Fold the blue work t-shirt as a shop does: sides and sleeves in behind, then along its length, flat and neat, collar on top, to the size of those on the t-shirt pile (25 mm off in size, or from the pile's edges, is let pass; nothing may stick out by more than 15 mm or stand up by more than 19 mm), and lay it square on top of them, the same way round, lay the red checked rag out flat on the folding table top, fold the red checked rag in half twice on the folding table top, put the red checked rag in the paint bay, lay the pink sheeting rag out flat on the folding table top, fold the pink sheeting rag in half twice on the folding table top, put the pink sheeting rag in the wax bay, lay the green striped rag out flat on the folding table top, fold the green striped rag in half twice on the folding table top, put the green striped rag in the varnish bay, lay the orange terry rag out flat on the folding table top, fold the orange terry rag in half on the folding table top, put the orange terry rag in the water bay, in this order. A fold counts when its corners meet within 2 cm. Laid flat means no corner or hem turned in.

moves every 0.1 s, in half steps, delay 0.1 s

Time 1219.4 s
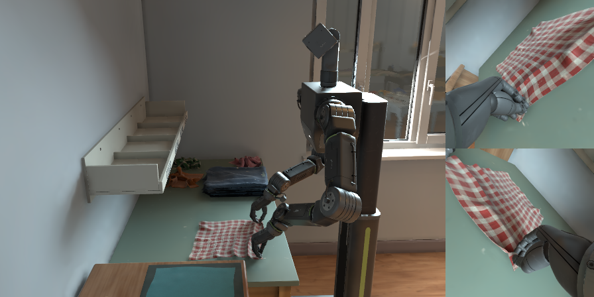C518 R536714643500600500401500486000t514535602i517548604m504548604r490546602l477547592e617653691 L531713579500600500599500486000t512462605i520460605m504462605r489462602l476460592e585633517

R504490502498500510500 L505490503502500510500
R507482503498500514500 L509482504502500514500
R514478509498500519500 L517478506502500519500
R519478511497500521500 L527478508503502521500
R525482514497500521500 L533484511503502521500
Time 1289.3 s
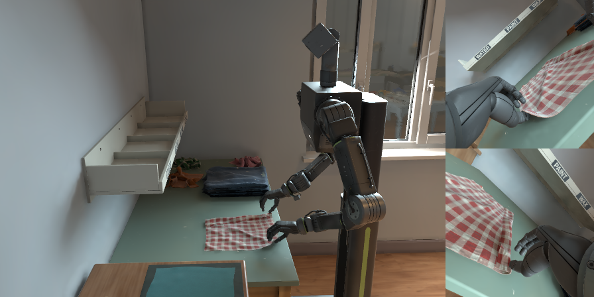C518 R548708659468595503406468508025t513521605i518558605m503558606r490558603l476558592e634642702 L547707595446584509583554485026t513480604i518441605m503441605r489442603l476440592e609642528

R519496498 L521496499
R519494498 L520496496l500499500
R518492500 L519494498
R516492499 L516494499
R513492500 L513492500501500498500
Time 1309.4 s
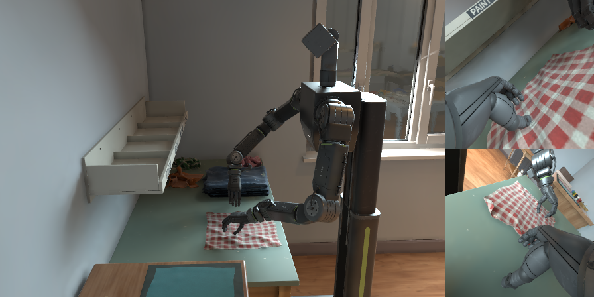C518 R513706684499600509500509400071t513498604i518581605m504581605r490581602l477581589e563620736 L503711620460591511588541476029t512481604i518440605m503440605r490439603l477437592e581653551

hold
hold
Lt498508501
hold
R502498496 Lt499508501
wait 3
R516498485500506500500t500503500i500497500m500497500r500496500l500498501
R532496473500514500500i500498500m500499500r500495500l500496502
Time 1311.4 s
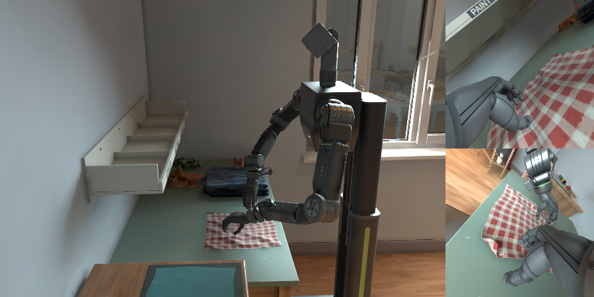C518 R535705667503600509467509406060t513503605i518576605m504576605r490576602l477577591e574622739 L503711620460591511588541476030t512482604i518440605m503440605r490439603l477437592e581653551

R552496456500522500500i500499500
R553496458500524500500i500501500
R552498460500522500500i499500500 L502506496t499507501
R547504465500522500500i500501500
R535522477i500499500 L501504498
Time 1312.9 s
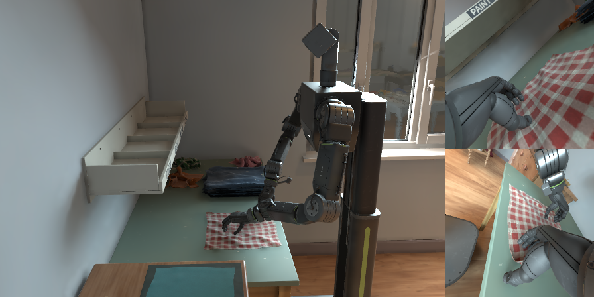C518 R550712664505600508451509413060t513503605i518576605m504576605r490576602l477577591e588629738 L503711620460591511588541476030t512482604i518440605m503440605r490439603l477437592e581653551

R513498519 Lt500507500
R515498520
R515500520
R516500518 Lt500507501
R514500518
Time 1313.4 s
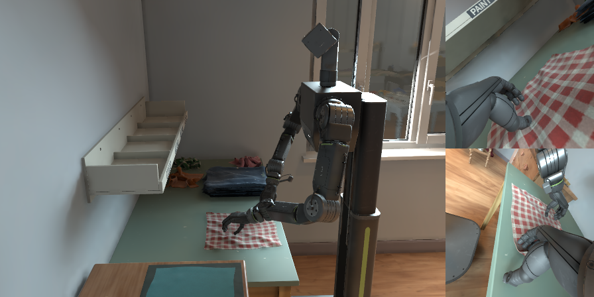C518 R553711668505600508451509413060t513503605i518576605m504576605r490576602l477577591e589626740 L503711620460591511588541476030t513482604i518440605m503440605r490439603l477437592e581653551

R513498519
R511500518
R511500518
R512500517
R514500518
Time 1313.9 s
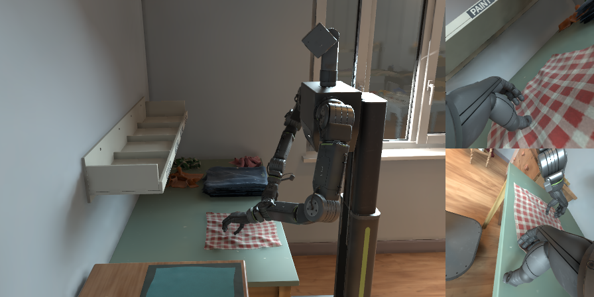C518 R555712672505600508451509413060t513503605i518576605m504576605r490576602l477577591e591623742 L503711620460591511588541476030t513482604i518440605m503440605r490439603l477437592e581653551

R513498519 Lt500506501
R513500519
R513500519
R513500519
R513500519
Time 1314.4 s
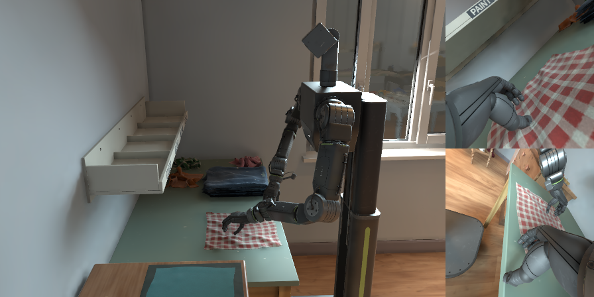C518 R558712677505600508451509413060t513503605i518576605m504576605r490576602l477577591e592619744 L504711620460591511588541476030t513482604i518440605m503440605r490439603l477437592e581653551

R513500519
R513498519
R510486516
R507472510
R506462505
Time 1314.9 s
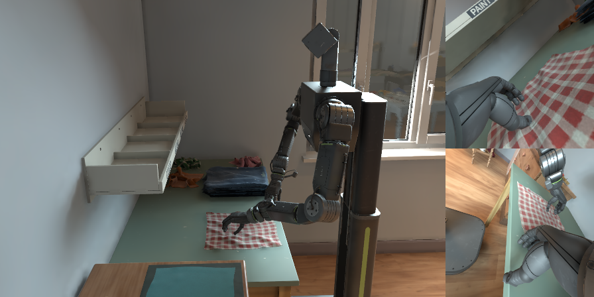C518 R560710680504600508451509413060t513503605i518576605m504576605r490576602l477577591e593616747 L504711620460591511588541476030t513482604i518440605m503440605r490439603l477437592e581653551

R505460504
R504472502
R502484501
hold
hold
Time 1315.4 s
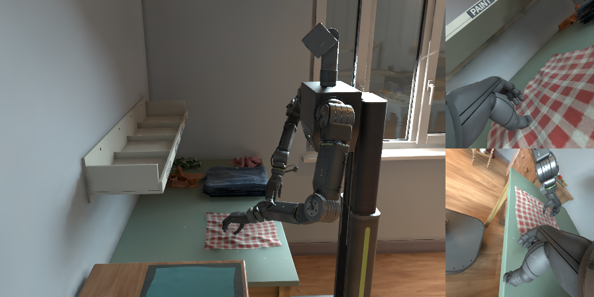C518 R560705681505600508451509413060t513503605i518576605m504576605r490576602l477577591e594611749 L504711620460591511588541476029t513482604i518440605m503440605r490439603l477437592e581653551

hold
R501496498t500502500i500497500m500497500r500497500l500498501 L502496496t500508501i500499500m500499500r500499500l500499500
R501492498t500508500i500491500m500492500r500491500l500492501 L504486497
R501486498t500511500i500488500m500488500r500487500l500488501 L504472497
R499480497500502500500t500511500i500489500m500489500r500489500l500489500 L505458498500500500500
R494474493499508502500t500502500i500499500m500499500r500495500l500496499 L513448491497500496500t500497499
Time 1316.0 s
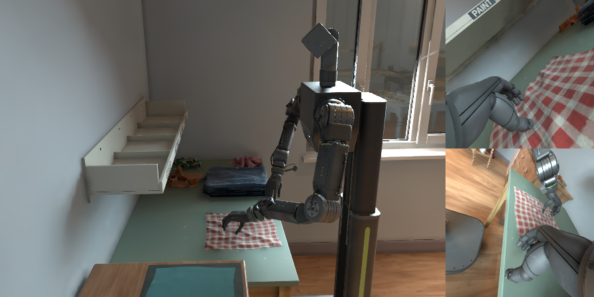C518 R560702680505600508450509414037t513514605i518563605m504564605r490564602l477565592e594610749 L504706620460591511588541476038t512489605i518439605m503439605r490438603l477436592e581652549

R490472489499516502500t500507499i499497500m500499500r500497500l500498500 L526444481497502492500t500495499
R482474483498524504500t500502500i500498500m500498500 L539448474495502487500t500495499
R477478478498530504500i500497500m500498500l500499500e509514495 L548454467495504482500t500497500e499476440
R474480475496534503500t500507499i500494499m500496499 L554460464494504480500e501474441
R472482474496536503500t500501500i500499500m500499500 L558466461494504480500e503472442
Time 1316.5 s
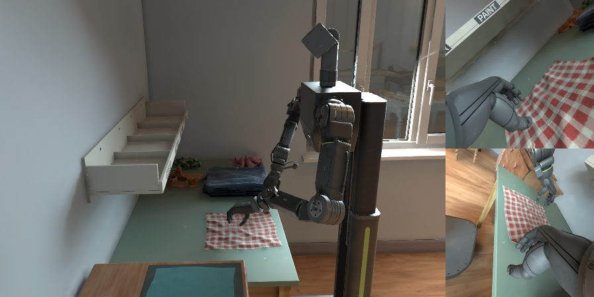C518 R556697677504600505435507424029t513519604i518559605m504562605r490562602l477563592e595611749 L513696614470595508591531473032t513483605i518439605m503439605r490438603l477436592e581648539

R473484472498536504500i500501500m500499500 L561474460494504480500
R473486472497534505500 L564482462492504479500
R474486470497534505500t500498500 L565490464492504479500
R474488470497532505500 L568496468494504480500
R474490470498532504500 L570500469493504481500
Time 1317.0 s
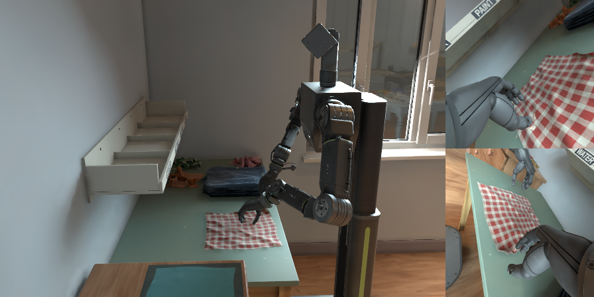C518 R550695671503600503420504440032t513517604i518562605m504562605r490562602l477564592e599619745 L525694607483598505594518470032t513483605i518439605m503439605r490438603l477436592e584643529

R476492471498530504500 L570500469495504482500
R476492471498530504500 L572500469495504482500
R479492470498528504500 L571500471494504484500e517474468
R482494472498524504500 L566500476494504484500
R485496475498520504500 L557500478495502487500
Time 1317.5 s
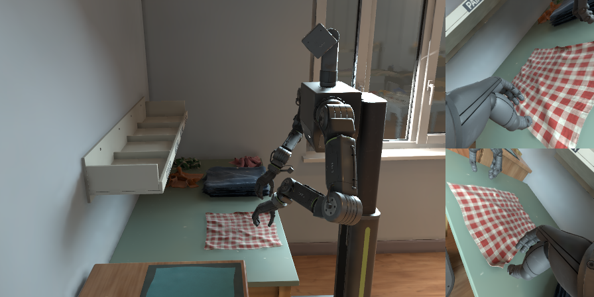C518 R545693665501600501409501458032t513517604i518562605m504562605r490562602l477564592e602629738 L539694601495600501594505467032t513483605i518439605m503439605r490438603l477436592e589638522

R491498482499516502500 L545502484496502489500
R493498488499512502500 L534500489
L520500494
hold
hold
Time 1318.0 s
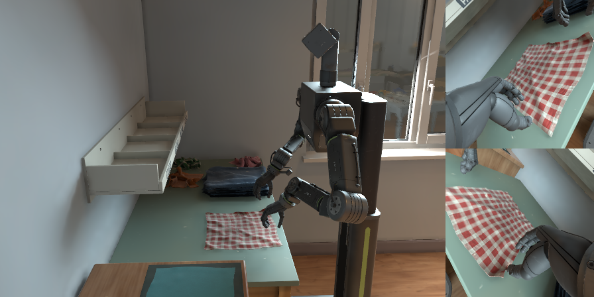C518 R544693663500600500406500466032t513517604i518562605m504562605r490562602l477564592e603633734 L546694599500600500594500466032t513483605i518439605m503439605r490438603l477436592e591636520

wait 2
R501500498499498502500
R499502497498494504500
R496506498496490509500
R494508499492486512500
R492510498491482515500
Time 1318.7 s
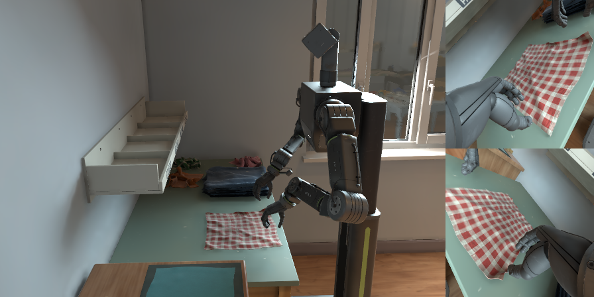C518 R543694662496600498408496461032t513517604i518562605m504562605r490562602l477564592e603632735 L546694599500600500594500466032t513483605i518439605m503439605r490438603l477436592e591636520

R490512498490478517500
R490516498491476520500
R491520500490476522500
R493526501491478520500
R496528503491482515500
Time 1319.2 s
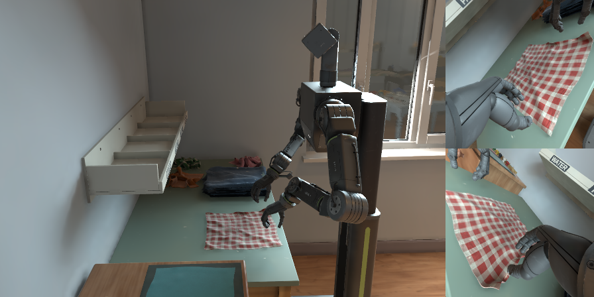C518 R540698662484598490417481448032t513517604i518562605m504562605r490562602l477564592e604630736 L546694599500600500594500466032t513483605i518439605m503439605r490438603l477436592e591636520

R501530503494488508500
R505532504
R506532507499498502500 L501500498
R507530508
R508528511
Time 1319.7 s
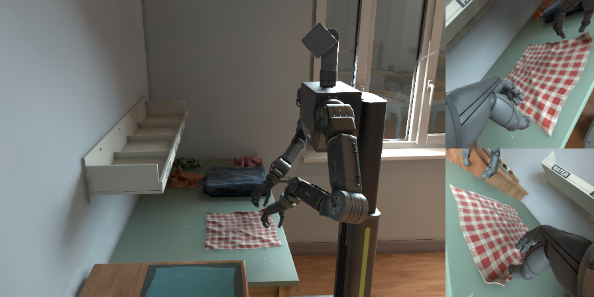C518 R540705663481597486421476444032t513517604i518562605m504562605r490562602l477564592e607631735 L546694599500600500594500466032t513483605i518439605m503439605r490438603l477436592e591636520

R512526512
R513524515
R515524516
R514522513
R514520513
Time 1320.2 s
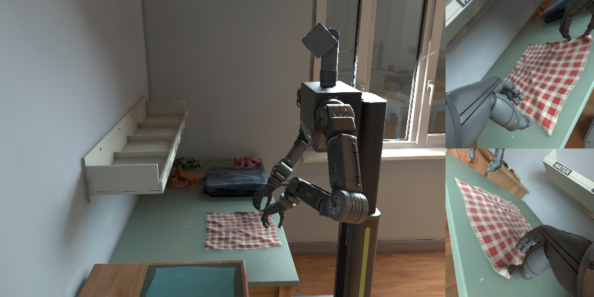C518 R543710666480597486421476444032t513517604i518562605m504562605r490562602l477564592e610632733 L546694599500600500594500466032t513483605i518439605m503439605r490438603l477436592e591636520

R511514510
R510510507
hold
hold
hold
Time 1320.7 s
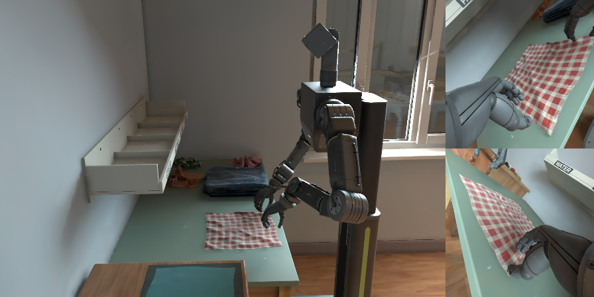C518 R544711667480597486421476444032t513517604i518562605m504562605r490562602l477564592e612633732 L546694599500600500594500466032t513483605i518439605m503439605r490438603l477436592e591636520

hold
R500500500
R500502500
hold
R502504501
hold
R502504501
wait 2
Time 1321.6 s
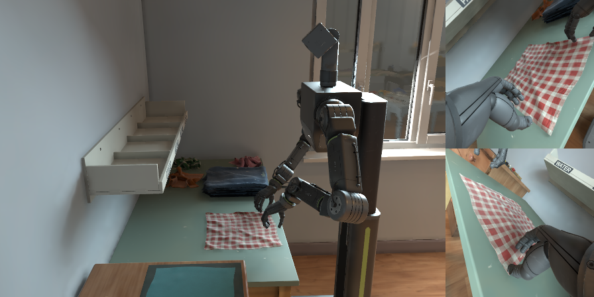C518 R544712667481597486421476444032t513518604i518562605m504562605r490562602l477564592e612633732 L546694599500600500594500466032t513483605i518439605m503439605r490438603l477436592e591636520

R500498500 L502504501
R500494500 L503510499501500498500
R499486497 L503518499
R499476497501500498500 L503524499
R498468495503506493500 L502530501
R496464494509512486500 L502534501
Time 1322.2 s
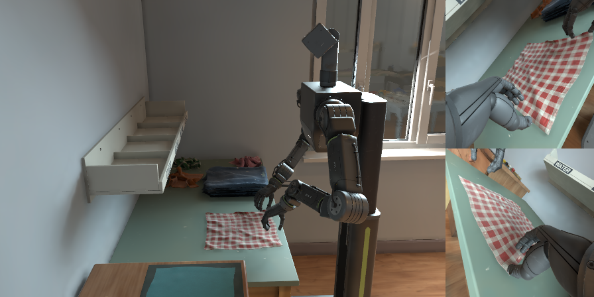C518 R544709667482597487420477445032t513517604i518562605m504562605r490562602l477564592e611631734 L546698599500600500594500466032t513483605i518439605m503439605r490438603l477436592e592637520

R497468492511516481500 L500530500
R497474492513518477500 L501522498
R500480491513518477500 L503514499
R502486492512516479500 L502508501
R503490495510512483500 L502506501
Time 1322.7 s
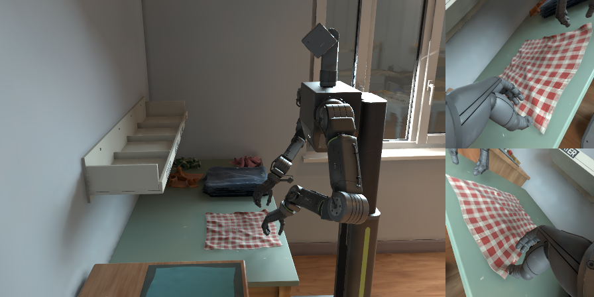C518 R544704666496600498411495455032t513517604i518562605m504562605r490562602l477564592e604631735 L546702599500600500594500466032t513483605i518439605m503439605r490438603l477436592e593638522

R500492496508508488500 L503504499498500499500
hold
R501498498502502496500
hold
hold
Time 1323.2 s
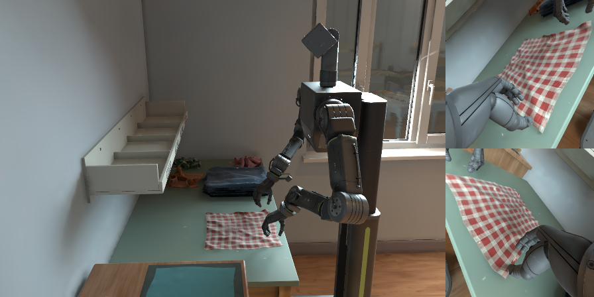C518 R544703665501600500410501457032t513517604i518562605m504562605r490562602l477564592e603632735 L547703599501600499594499466032t513483605i518439605m503439605r490438603l477436592e593638522

hold
hold
hold
R499500502
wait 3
R499502502500502500500t500502500i500498500m500498500r500498500l500498500 L502502501t500498500i500502500m500502500r500502500l500502500
R499506502500506500500t500504500m500499500 L503506504t500495499m500501500
R496512503500508500500t500502500m500498500 L505514504502500501500t500498500m500502500
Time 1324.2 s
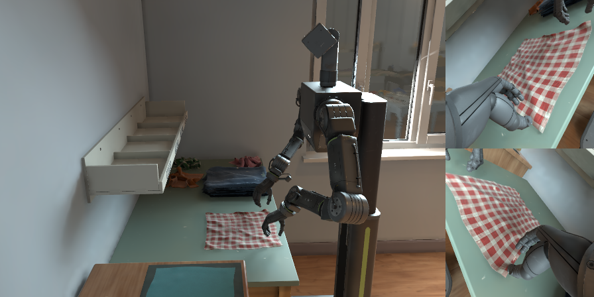C518 R544704666501600500409501459029t513519604i518560605m504561605r490560602l477562592e603632734 L547704599501600499594499466028t513481604i518440605m503440605r490440603l477438592e593638522

R495518502499510502500t500503500i500498500 L507522503t500495499i500502500
R497526501t500499500i500499500 L505530503t500501500i499500500
R500534500 L504534502
R500534500 L502534501i500499500
R500530500 L500530500
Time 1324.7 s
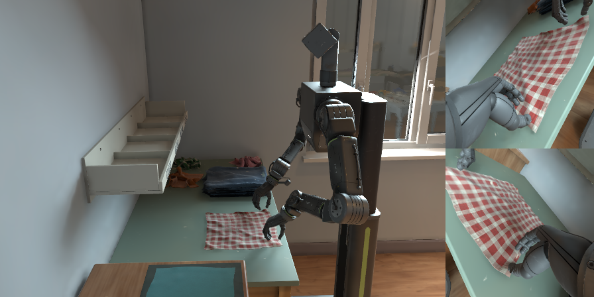C518 R543710666500600500407500462028t513519604i518559605m504560605r490560602l477562592e604635731 L547710600501600500594500466027t513481604i517441605m503441605r490440603l477438592e594640524

R500524500 L501524498
R500516500 L500516500
R501510498 L502510501
hold
hold
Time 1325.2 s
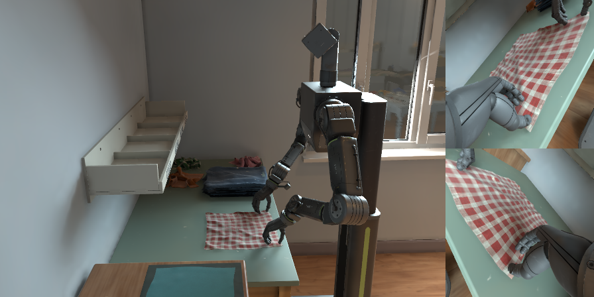C518 R543713666500600500407500462028t513519604i518559605m504560605r490560602l477562592e605637730 L547713600500600500594500466028t513481604i518440605m503441605r490440603l477438592e594641525

R502500501
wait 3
R500502500 L501502498
R500506500 L501506498
R500508500 L501508498
R501508498 L500508500
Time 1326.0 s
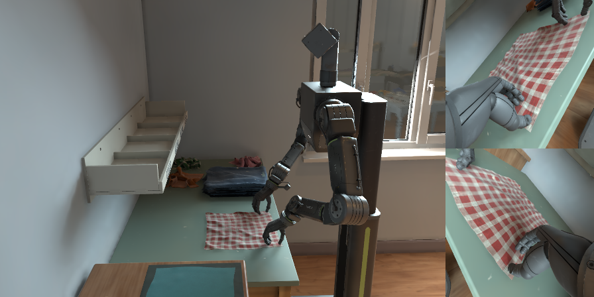C518 R543713666500600500407500462028t513519604i518559605m504560605r490560602l477562592e605637730 L547713600500600500594500466028t513481604i518440605m503441605r490440603l477438592e594641526

R503508499i500501500 Lm500499500
hold
R500508500
Rt500500501m499500501 Lt500500501
Lr500501500l500502500
Lt500495499i500502500m500501500r500505500l500505500
Lt501490498i500505499m500503500l500505500
Rt501503500i500498500m500497500r500498500l500497500 Lt501489498i500506499l500504500
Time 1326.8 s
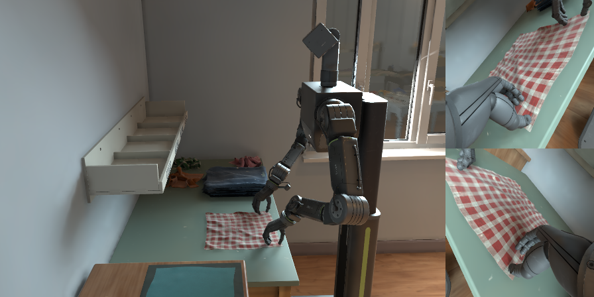C518 R543713666500600500407500462028t512519605i518560605m503559605r490560602l477562592e604637729 L547713600501600500594499466026t512480604i518441605m503441605r490443603l477441592e594641526

R497508501t501506500i500496500m500495500r500496500l500495500 L497506501t501489498i500506499m500503500r500502500
R494506499i500496500r500496500l500495500 L495506502t501492498i500505499m500503500r500502500l500502500
R490506498t501501500i500496500m500495500r500496500l500495500 L490506502i500505500m500503500r500503500l500503500
R486506496i500496500m500495500r500496500l500495500 L488506503t500496499i500504500m500503500r500503500l500503500
R486506496i500496500m500495500r500496500l500495500 L488504503r500503500l500503500
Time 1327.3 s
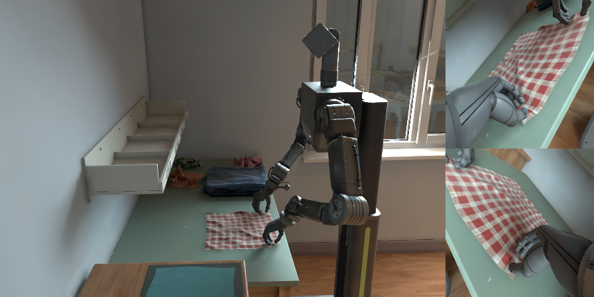C518 R542713666500600500407500462022t512519605i518555605m503553605r490555602l477555592e604637729 L546714600500600500594500466007t514467601i518449604m503447604r490447603l476446592e594642526

R486506496i500496500m500495500r500496500l500495500 L489506504t500497500i500502500m500502501r500503500l500503500
Ri500496500m500495500r500496500l500495500 L492506503t500496499i500501500
Ri500496500m500495500r500496500l500495500 Li500501500m500501500r500502500l501502500
Ri500496500m500495500r500496500l500495500 Lt500496499i500501500m500501501r500502500l501502500
Ri500495500m500495500r500496500l500495500
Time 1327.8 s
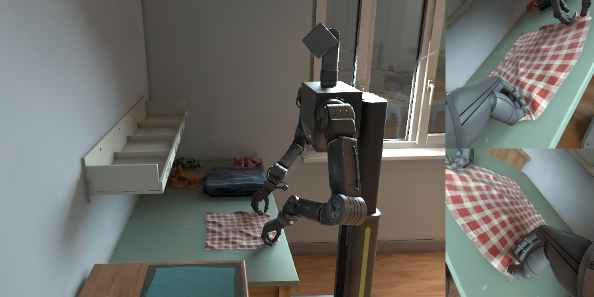C518 R540713665500600500407500462017t512517605i518548605m503545605r490549602l476548592e602638729 L545714601500600500594500466000t514465601i518454603m503451603r490452602l477449592e593642527

Ri500495500m500495500r500495500l501495500 Ll500502500
Ri500495500m500495500r500495500l501495500 Lt500495498i500501500r500501500
Ri500495500r500495500l501496500 Lm500501500l500502500
Ri500495499r500495500l500497500
Rt501508499i500499500r500495500 Li500501500r500501500
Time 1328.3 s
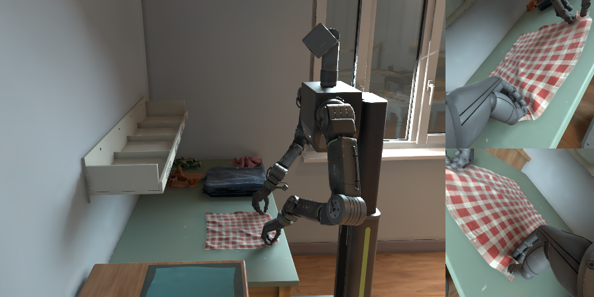C518 R540713665500600500407500462010t512517605i518542605m503538605r490542602l477541592e602638729 L544714601500600500594500466000t514464602i518454603m503451603r490454602l477452592e593642527

Rt501514498i500497499m501498499
Rt501519496i499495498m501496498
Rt501517495i499494497 Li500501500
Rt501514496i499494497
hold
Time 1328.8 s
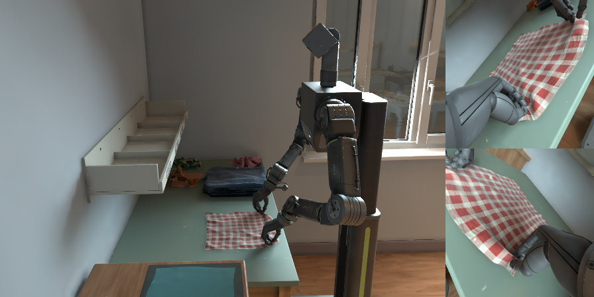C518 R540713665500600500407500462000t513527604i517539604m504537605r490538602l477540592e602638728 L544714601500600500594500466000t514464602i517455603m503452603r490454602l477453592e593642527

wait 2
R500502500 L500504500
R500500500 L500502500
R498496499 L500498500
R498492499 L500494500t500495499i500501500
R498486499 L498488499m500502500
R500482500 L498484499t500496499r500501500l500501500
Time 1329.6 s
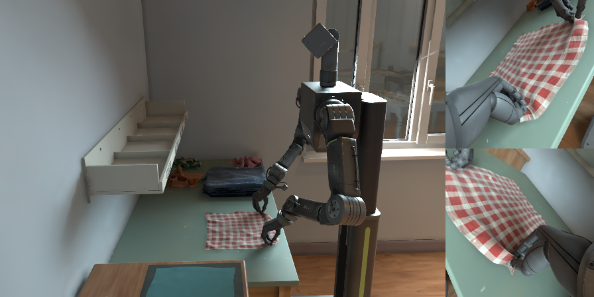C518 R540712665500600500407500462000t513527604i517539604m503537605r490538602l477540592e602638729 L544713601500600500594500466000t513462602i518454604m503452604r490454602l477453592e593642527

R500480500 L498482499t500496499i500503499
R500482500 L500482500m500502500r500502500
R500484500 L500482500l500501500
R498484499 L500484500t501496498i499504499l500501500
R500488500 L500488500t501495498
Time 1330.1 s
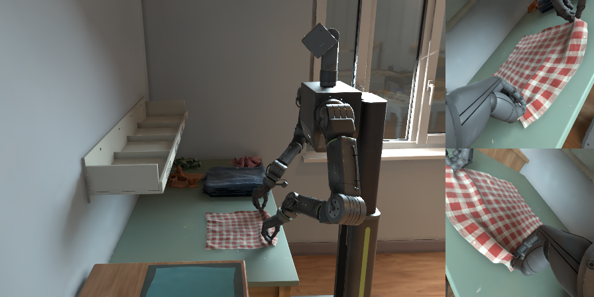C518 R539708665500600500407500462000t513528604i517539604m503537605r490538602l477540592e602637730 L544709601500600500594500466000t513462602i518454604m503454604r490456602l477454592e592641526

R500490500 L500492500l500501500
hold
Li500505498r500501500
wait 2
R500496500 L500494500
R498490499 L498488499m500502500
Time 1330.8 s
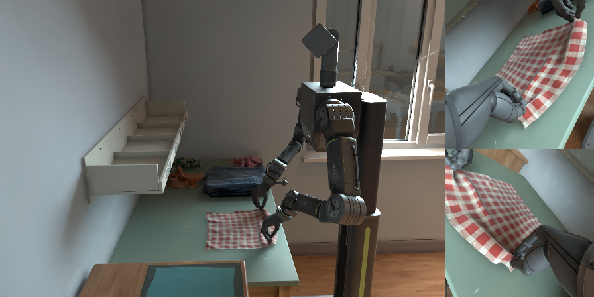C518 R539707665500600500407500462000t513528604i517539604m503537605r490538602l477540592e602636731 L544708601500600500594500466000t513462602i517454604m503454604r490457602l477455592e592641525

R496482498500502500500 L495480497
R494474499 L492472498
R487466499 L485464500l500501500
R482462500502502501500 L480458500500498500500
R477458498 L476456500
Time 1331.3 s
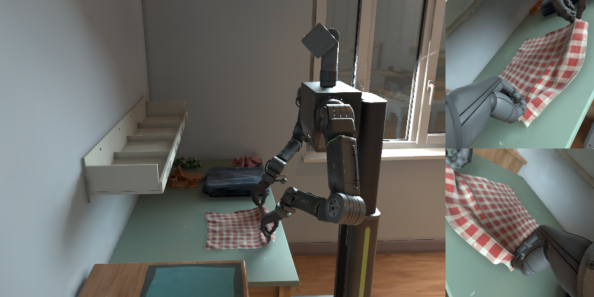C518 R537702665500600500407500463000t513528604i517539604m503537605r490538602l477540592e600635732 L541702601500600500594500466000t513462602i517454604m503455605r490457602l477456592e591640524

R475458497500504500500 L470456499t501495498
R471458495 L465456499500498500500
R469462496 L463458498
R466464497500502500500 L461462497500498500500
R462468500 L459466498e467494500
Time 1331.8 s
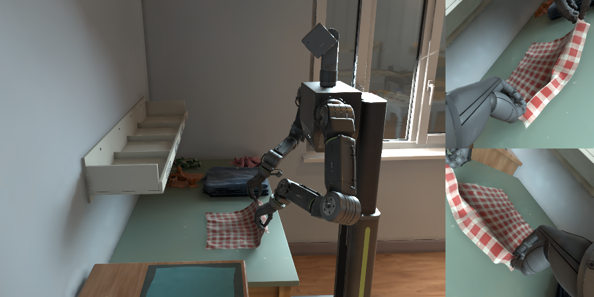C518 R532695664500600500406500465000t513528604i517539604m503537605r490538602l477540592e596635732 L535694601501600500594499467000t513462602i517454604m503455605r490457602l477456592e586639523

R461472499500504500500 L457472498499498502500e464494501
R459474498 L454476499
R457480498 L453480498500498500500
R457484498500502500500 L453482498500498500500
R454486499 L452486500
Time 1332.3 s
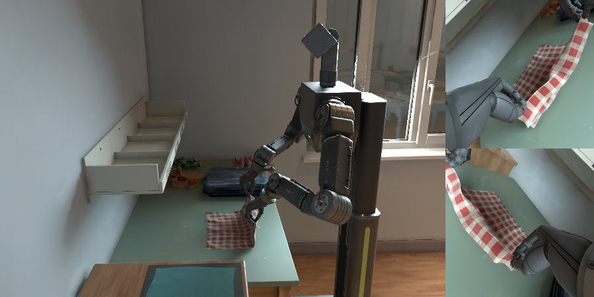C518 R523689664500600500406500467000t513528604i517539604m503537605r490538602l477540592e590636731 L525689600500600500595500468000t513462602i517454604m503455605r490457602l477456592e579638524

R453488500500504500500 L450488499
R452492500 L449494500500498500500
R453496498 L447498500
R453500498502502501500 L447502500
R454504499 L448506498501498503500
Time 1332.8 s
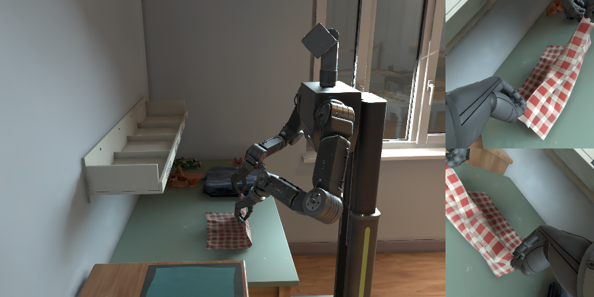C518 R512688664501600500405501468000t513528604i517539604m503537605r490538602l477540592e583638728 L513688600501600500595499469000t513462602i517454604m503455605r490457602l477456592e573638527

R454510499501504503500 L450508499501496503500
R455514497499504502500 L451512497
R455516497 L453514498
R457518498500502500500 L452518500500498500500
R459522498500502500500 L455522501
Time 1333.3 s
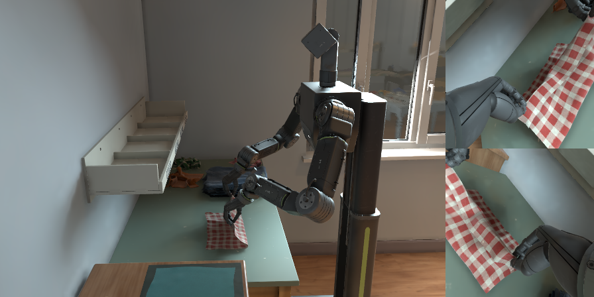C518 R503691663500600500405500470000t513528604i517539604m503537605r490538602l477540592e577641723 L504690600500600500596500471000t513462602i517454604m503455605r490457602l477456592e568639530

R461528499e473506478 L456528499
R465532499499504502500e474508479 L461532499500498500500
R467536500 L462534496499498502500
R471538500502504501500 L466536497
R473542501502504501500 L470538497501498503500
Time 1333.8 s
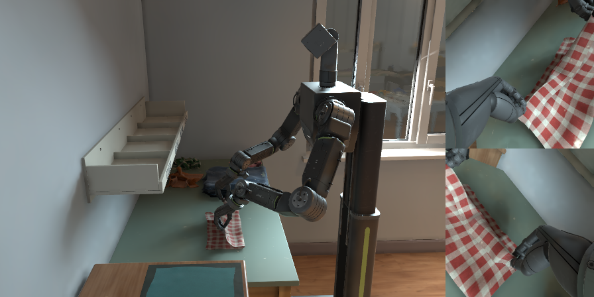C518 R494698663501600500404501472000t513528604i517539604m503537605r490538602l477540592e572642719 L494697599500600500596500472000t513462602i517454604m503455605r490457602l477456592e564640535

R477544498 L474544499e485506524
R478546499 L478546501500496500500
R485542500500502500500 L482544500
R489538499 L487538500
R492528498 L491530500
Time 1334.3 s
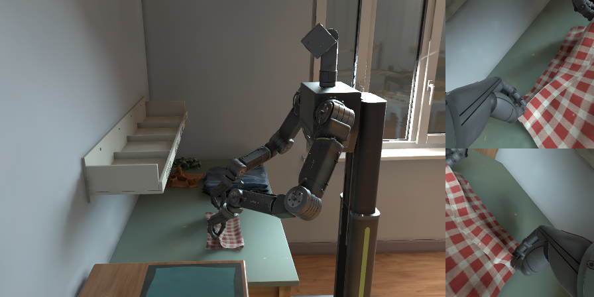C518 R490706663501600501403501474000t513528604i517539604m503537605r490538602l477540592e570645713 L489706599501600500597499474000t513462602i517454604m503455605r490457602l477456592e562642540

R494522499 L496520500
L498512499
hold
hold
hold
